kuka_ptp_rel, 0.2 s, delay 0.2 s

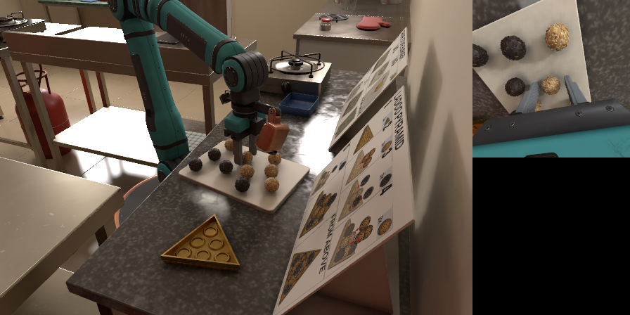R joints -26 -23 129 0 74 -10, 374 156 36, 0 0 -100, -59 81 0, 50. Camera 1147 -57 528, -82 20 -53, 25 97 -2

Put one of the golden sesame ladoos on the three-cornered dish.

PTP_REL {A1 -0.13, A2 0.19, A3 -0.12, A4 0.03, A5 0.31, A6 0.12}
GRIP(43.9)
